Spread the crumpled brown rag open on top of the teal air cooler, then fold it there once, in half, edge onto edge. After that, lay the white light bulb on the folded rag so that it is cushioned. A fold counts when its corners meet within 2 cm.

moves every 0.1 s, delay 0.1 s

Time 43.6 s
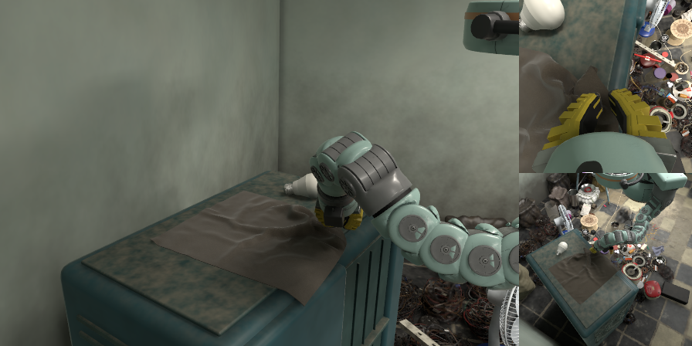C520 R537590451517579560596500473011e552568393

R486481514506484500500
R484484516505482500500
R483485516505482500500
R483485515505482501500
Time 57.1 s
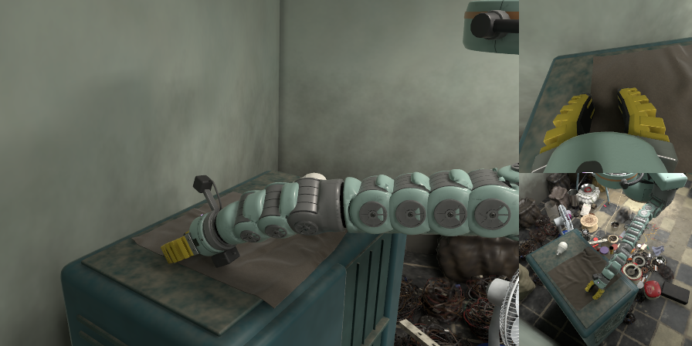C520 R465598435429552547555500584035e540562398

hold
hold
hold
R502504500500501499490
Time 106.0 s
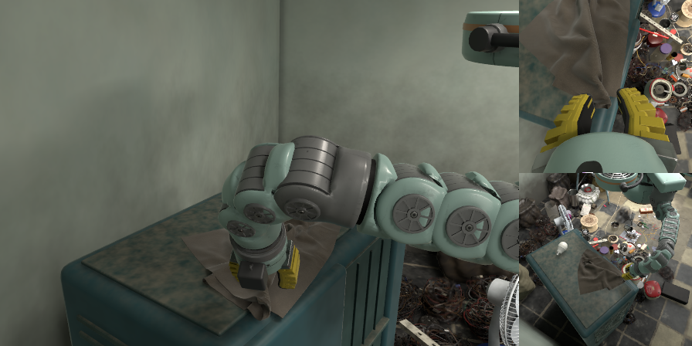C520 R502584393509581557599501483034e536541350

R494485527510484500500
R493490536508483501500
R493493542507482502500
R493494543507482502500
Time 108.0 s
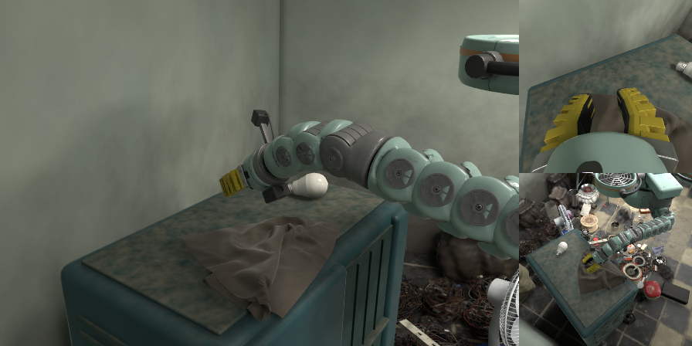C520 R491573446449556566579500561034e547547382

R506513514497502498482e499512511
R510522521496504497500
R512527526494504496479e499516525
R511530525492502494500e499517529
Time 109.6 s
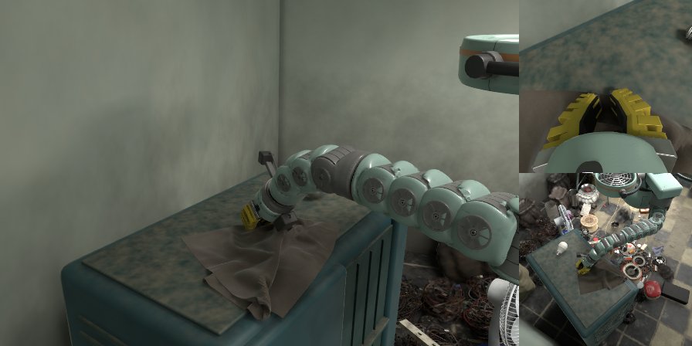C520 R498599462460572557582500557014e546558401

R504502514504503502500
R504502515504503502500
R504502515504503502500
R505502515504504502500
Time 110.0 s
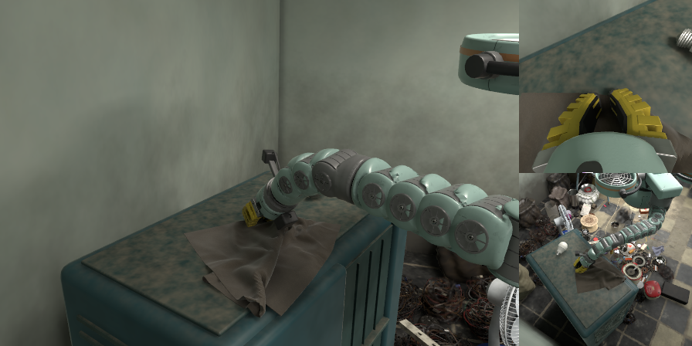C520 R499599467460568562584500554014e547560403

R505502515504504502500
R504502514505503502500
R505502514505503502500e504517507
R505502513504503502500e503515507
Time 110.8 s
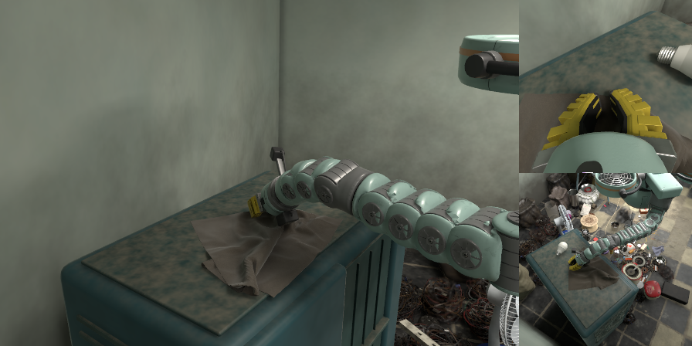C520 R501599477462559571588500547014e548568408

R501483497504499502500
R498475495506497503500
R494473492506496503513
R489469488507493504500
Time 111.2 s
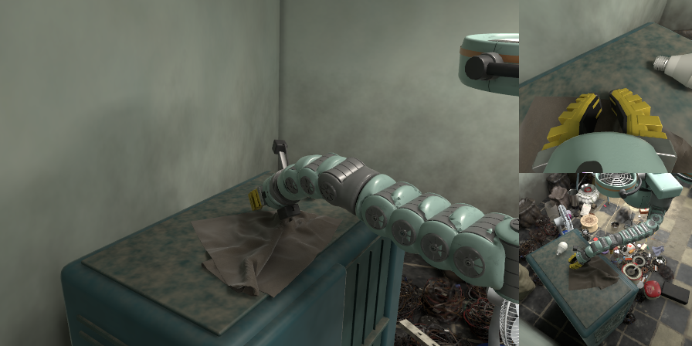C520 R502593475459554573587500549013e549568405

R485469485508490505519
R485474487507491504500
R488481490505493503500
R493488495503496503500e502505502
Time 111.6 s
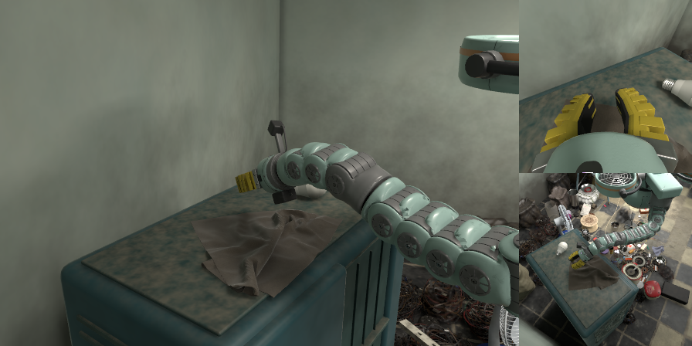C520 R496580470447544573581499559034e550569402

Re502505502
hold
hold
R496509501499500499500
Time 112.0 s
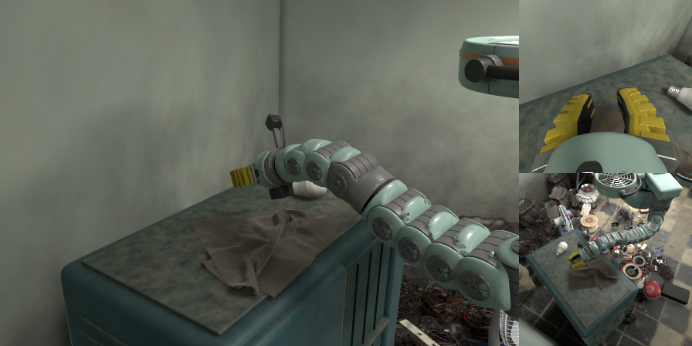C520 R495577469444541572579500562034e551570402

R492519502498499498497e495503503
R488527503497498497500e492503506
R486531504496498497500e491501507
R488528502496498498500e493502507
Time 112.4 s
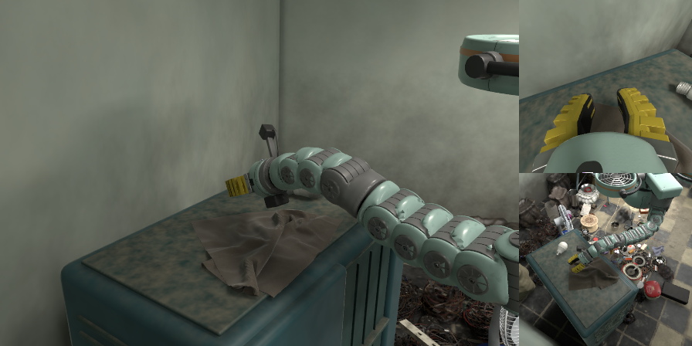C520 R491586470444545570578499563034e547570404

R493522501e496501506
R497517501498500499500e498500504
R498515500e498501502
R500515500499499498500e499503502
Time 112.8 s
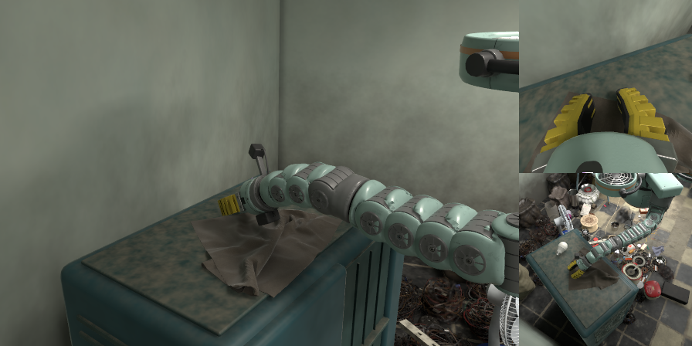C520 R487594470444548568577500564033e546570406

R500511500499499499500
R499507500
hold
hold
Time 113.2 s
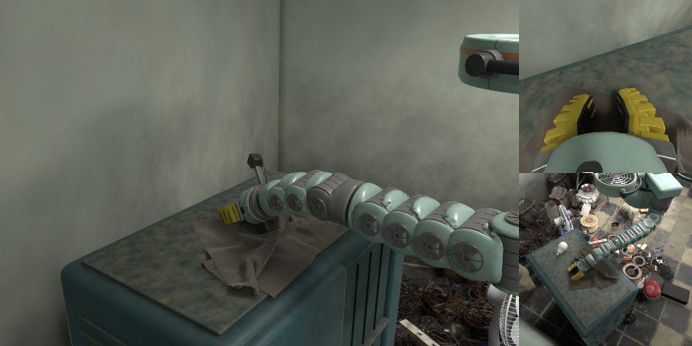C520 R487598470444549567577500564032e546571407

hold
R501503499500500499490
R501503499500500499490
R501503499499500499490
hold
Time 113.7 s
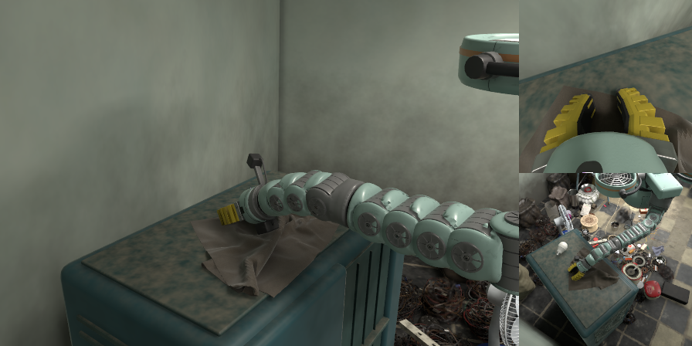C520 R487598470444550567576499564031e546571407

R501503500500500500490
R501503500500500500490
R502503500500501499490
R501503500500501499492
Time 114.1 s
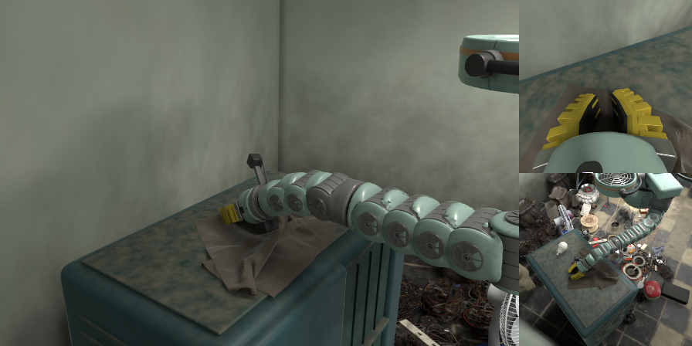C520 R487598470444549567577500564014e546571407

R501503499499500499493
R502503500499500499495
hold
hold
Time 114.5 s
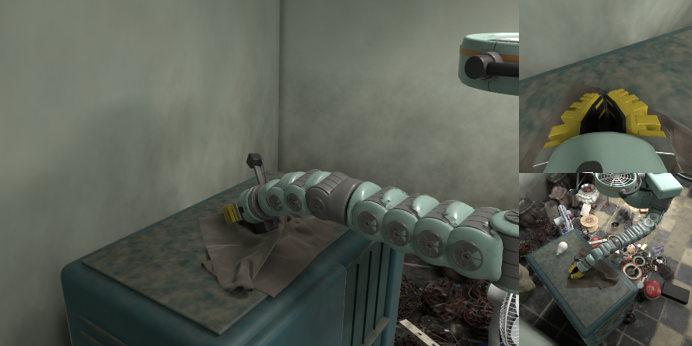C520 R487598470445550567577499564003e546571407

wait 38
R503499500500500500500
R505491500502501502500
R507482500503502503500
R508478500503502502500
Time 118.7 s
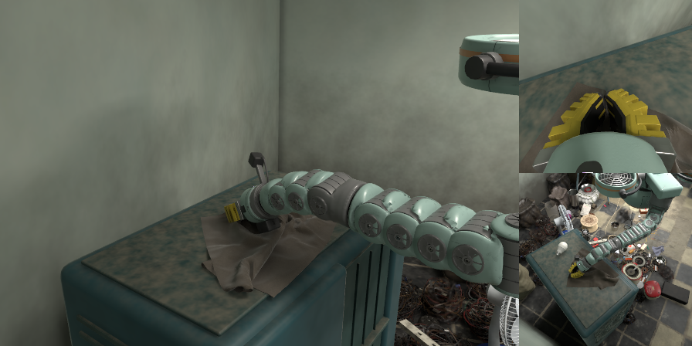C520 R488597470445549567577500564002e547572406

R512482501502502501500e510511501
R517487503500503500500e512512505
R518495503498504498500e511508505
R517499503497504498500e508502504
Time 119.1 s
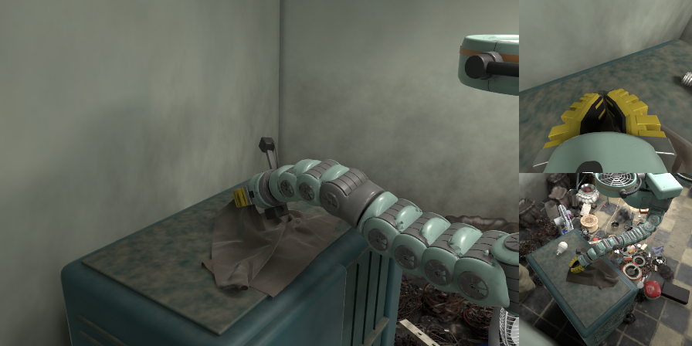C520 R495589471447546571580500560002e552577407

R514505501496504497500e507502502
R513510499495503496500e505503501
R511511498495503496500e504503501
R510511497495503497500e503502500
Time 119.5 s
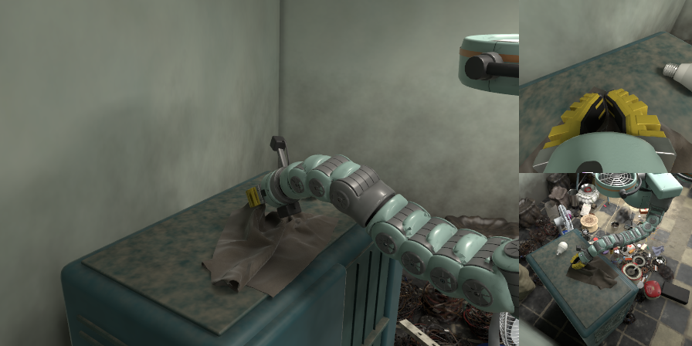C520 R500591471452552570582499557002e554578407

R507509498496502498500e502501500
R503506499498501498500
hold
hold
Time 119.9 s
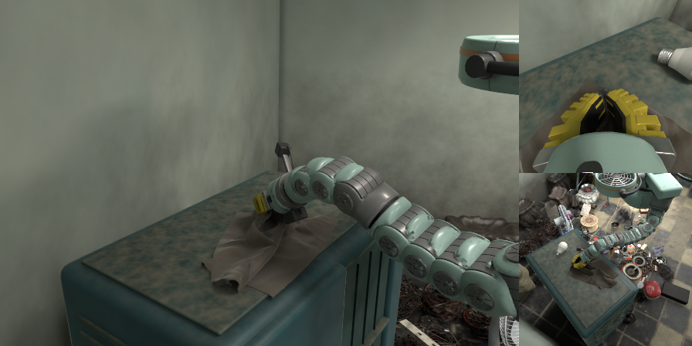C520 R503594470456557569584499554002e555578407

R500500500
hold
R500500500500500500529
hold
hold
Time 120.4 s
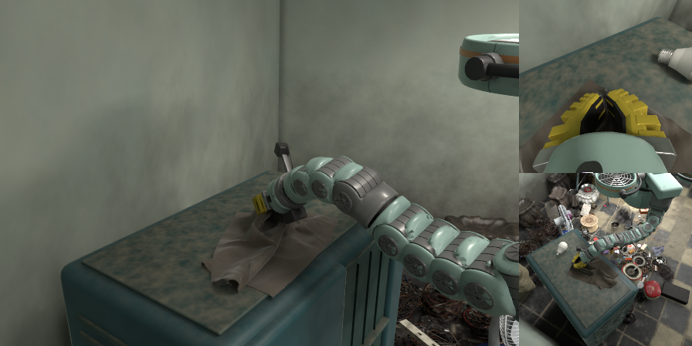C520 R503594470456557569584499554002e555578407

hold
hold
hold
hold
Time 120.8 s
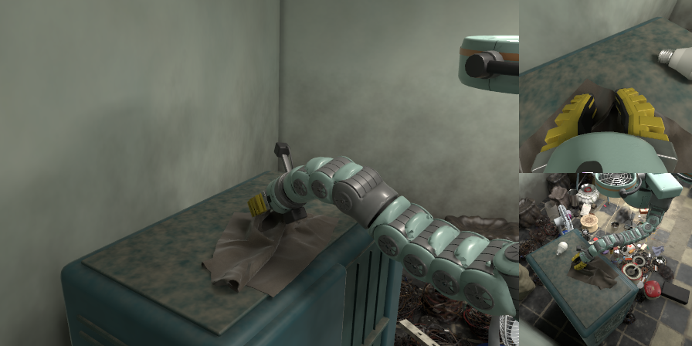C520 R503594470456557569584499554032e555578407

hold
R500496500500500501500
R500488500501499501500
R498482500503499502500
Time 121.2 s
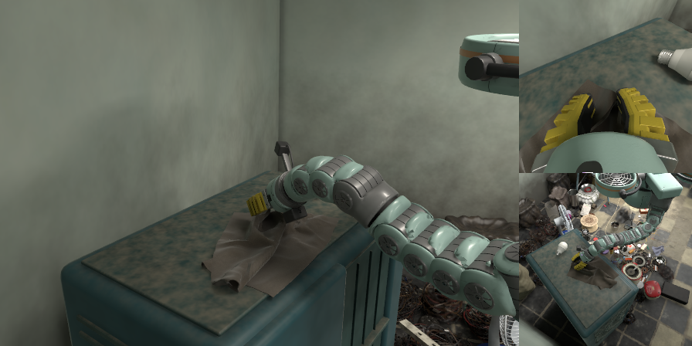C520 R503593470455557569584500554033e555578407

R495480499504498503500
R489482499505497504500
R482485500506496505500
R480489500507496505500
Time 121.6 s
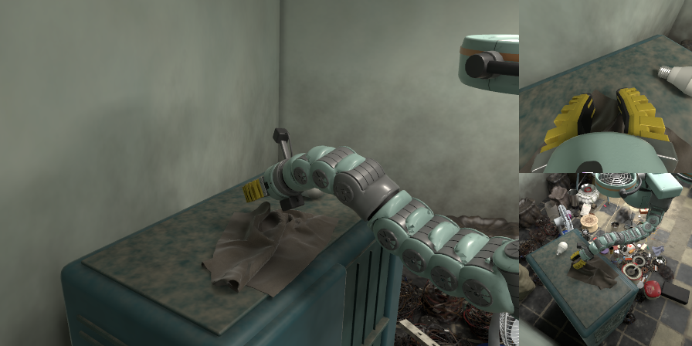C520 R500585470450550571582500557033e554576407

R484493500506496503500
R490497500504497502500
hold
R499500500
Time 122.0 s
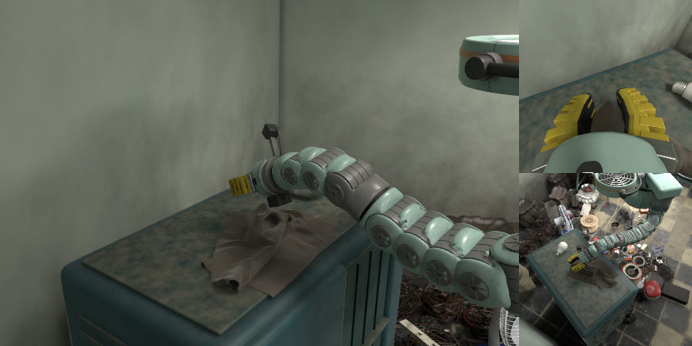C520 R494582470445543572579499561033e551574406

hold
hold
R497511504499500499500
R493520508498499499500
R492524508497499498500
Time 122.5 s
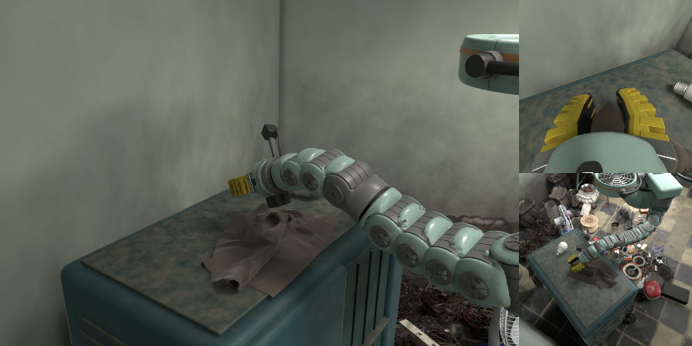C520 R492586471445544571579499562033e550573406

R495524507497499498500
R496521503497499498500
R499518502498500498500
R500515501498500498500
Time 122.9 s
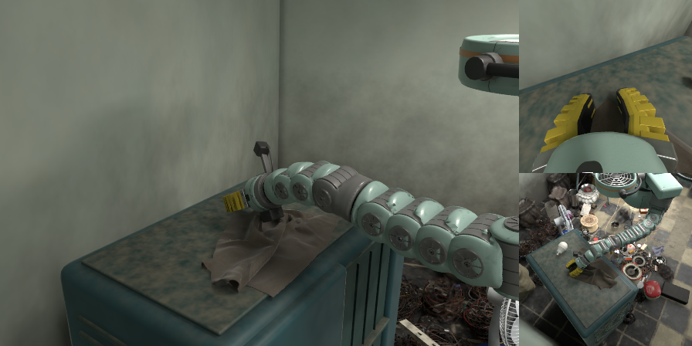C520 R490594473445547569578500563033e548571408

R500514500
R500507501499500500500
R500504500499500500497
hold
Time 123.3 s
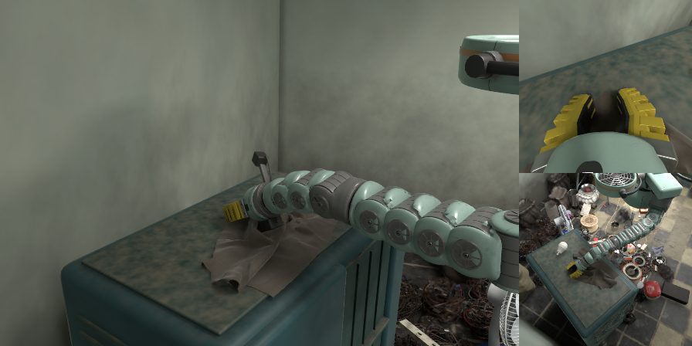C520 R490598474445549568578500563033e547571409

hold
hold
hold
hold
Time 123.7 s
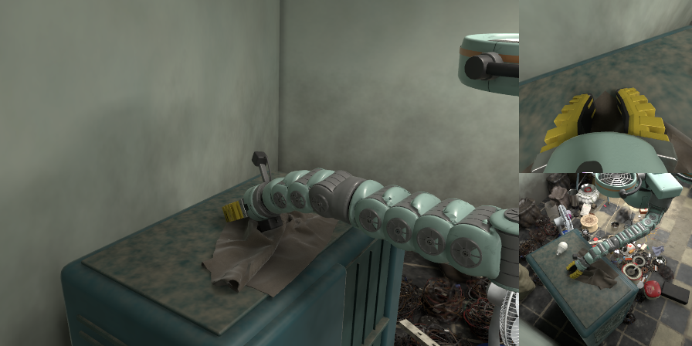C520 R489598474445549568578500563031e547571409

R502504500500500499490
R502504500500500499490
R502504500499500499490
R502503499499500499490
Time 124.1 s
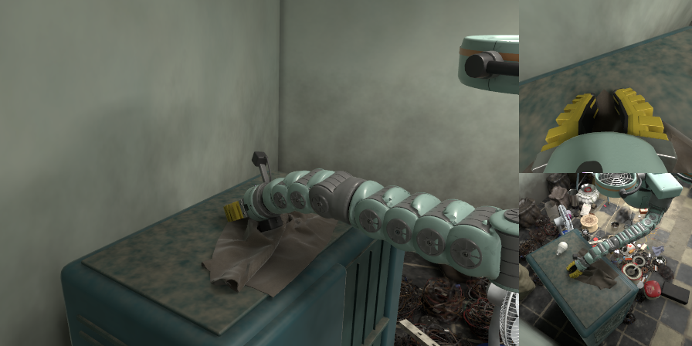C520 R489598474445549567578500563020e547571409

R502503500499500499490
R501503500500500499492
R501503500500501499494
hold
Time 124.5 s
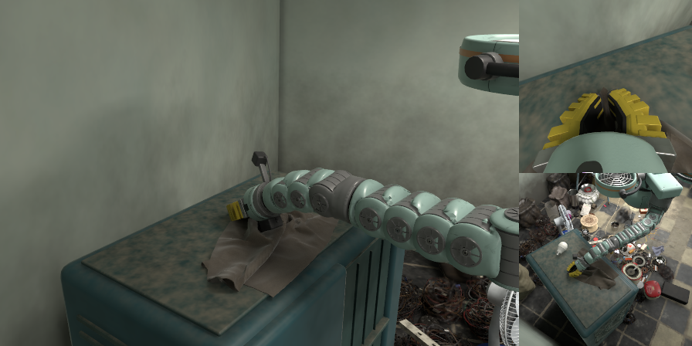C520 R489599474445549568578500563005e547571409

hold
hold
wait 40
R503498499500500500500
R505488498502500501500
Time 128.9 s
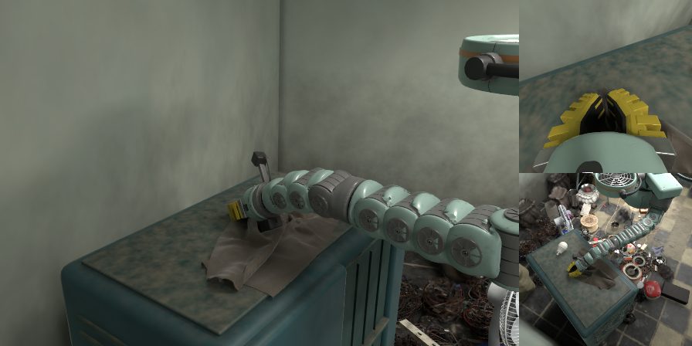C520 R489599474446550568578500563005e547571409

R505478496503501502500
R504473495503502502500
R506475494501504502500
R510477493498507502500e503500496
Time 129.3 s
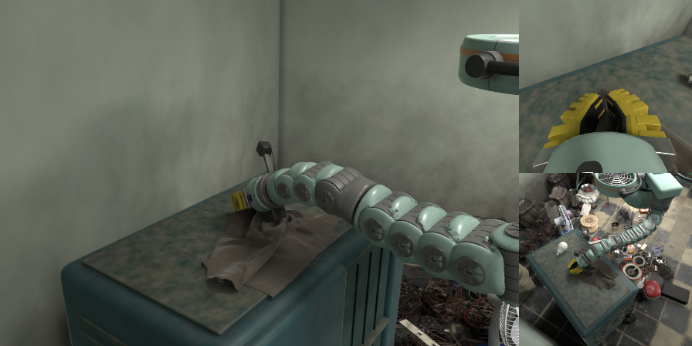C520 R492591472446546570579500562004e549573406

R511481493496508502500e501497496
R512483493494509501500e498490494
R512483493493510501500e495486493
R512484493493511501500e495484493
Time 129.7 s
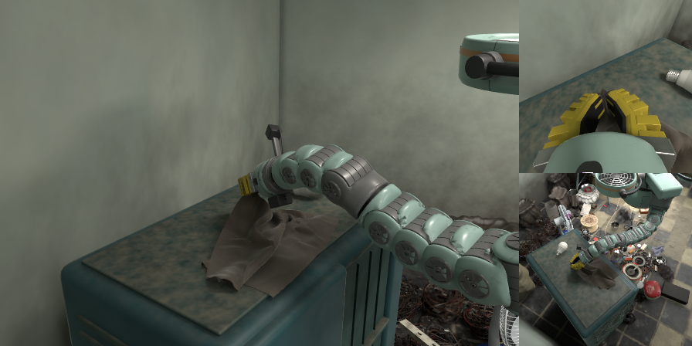C520 R497582469452549573585505553004e550571404

R512487493493511500500e495485493
R512489494493511501500e495486493
R512494495493511501495
R512495495493511502500
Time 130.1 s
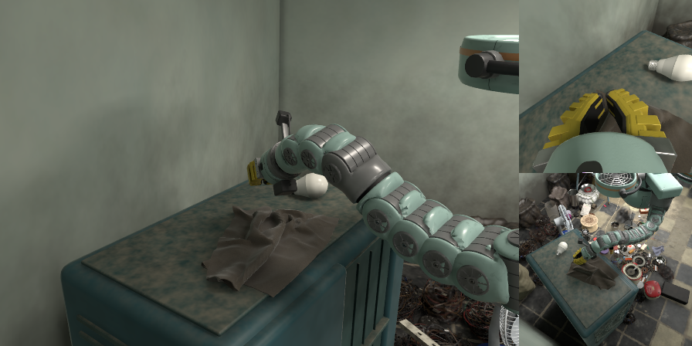C520 R502577466463556574592511538004e548566401

R511498495494511502500
R511501496494511502500
R511503497494511502500
R511503497495511502500
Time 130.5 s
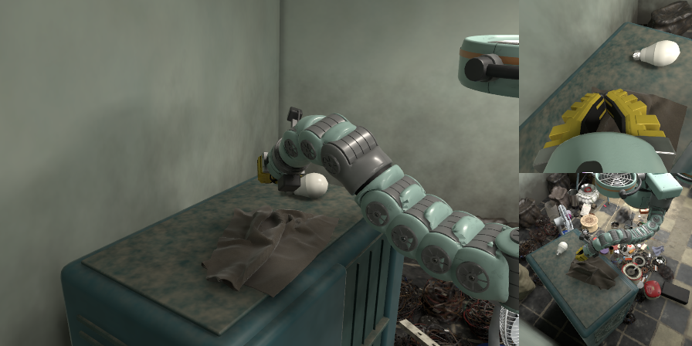C520 R507576464473562574596517522000e547563399

R510502497495509502500e498493495
R506501498497505501500e499494497
hold
hold
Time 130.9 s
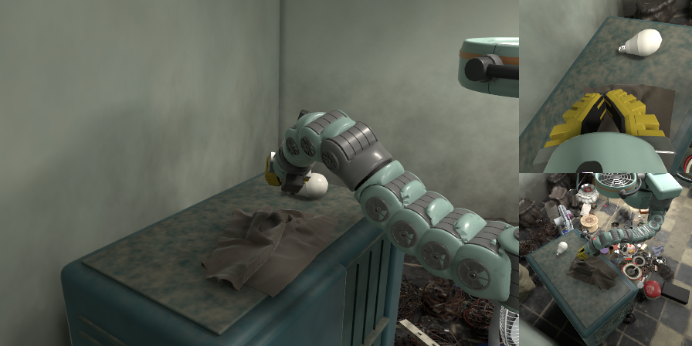C520 R511577463480566572598520508000e546560398

hold
R500500500
R498501501501498500510
R494502503503495499507
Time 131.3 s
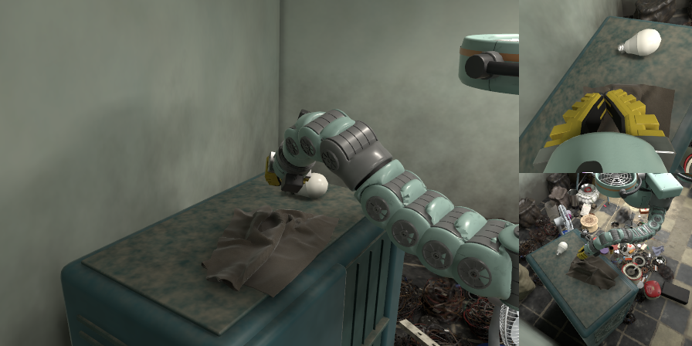C520 R511577463480566572598520508000e546561398

R490504505505492498513
R485505506507488497500
R483506508508485496511
R482507508509484496500
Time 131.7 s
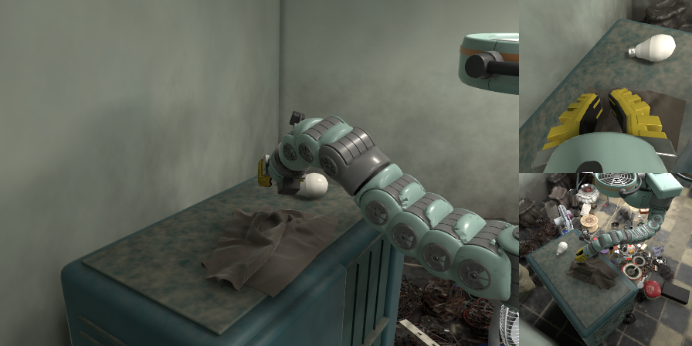C520 R506578465473562574596516521009e546563399

R482507509510484496519
R482506509510484496500
R483510509508484497506
R482519509506486497500
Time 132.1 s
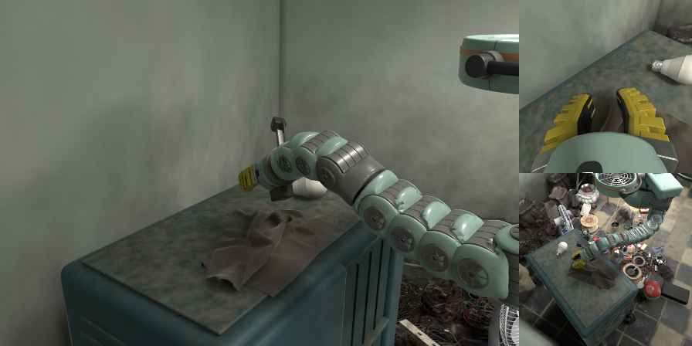C520 R497581469458553574588504547037e547566403

R484525509504489498500
R488527508502493500500
R493524506500496500500
R497520503
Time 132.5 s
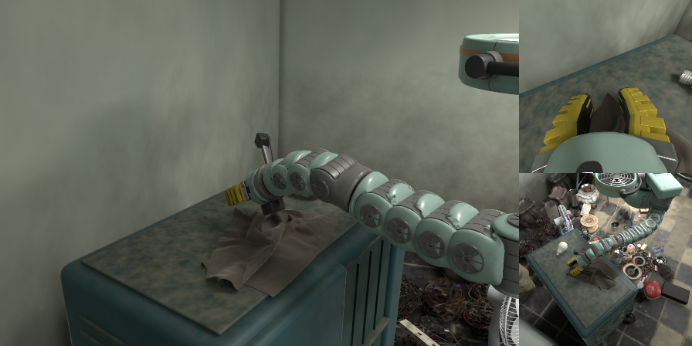C520 R491590472450551570581500558038e546567406

R499517501
R500517500
R500512500499500500500
R500505500
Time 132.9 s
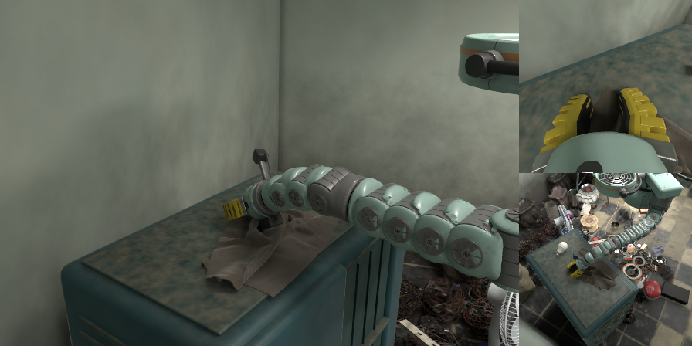C520 R491598473449551569580500559038e546570407

hold
hold
R501501500498499499500
R500497500497498498496
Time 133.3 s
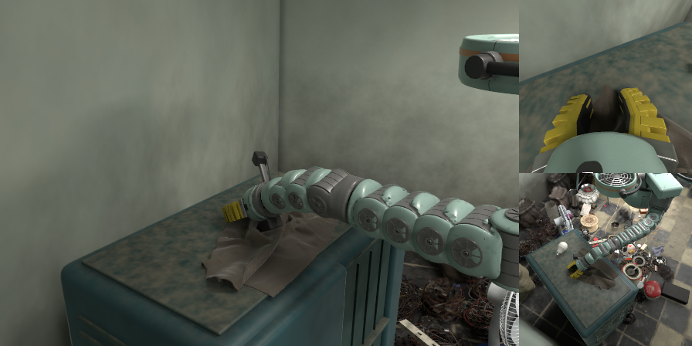C520 R490598473449551569580500560038e546570407

R499497501496498497500
R498496501497499498505
R497498501497499498500
R497501500497499498500
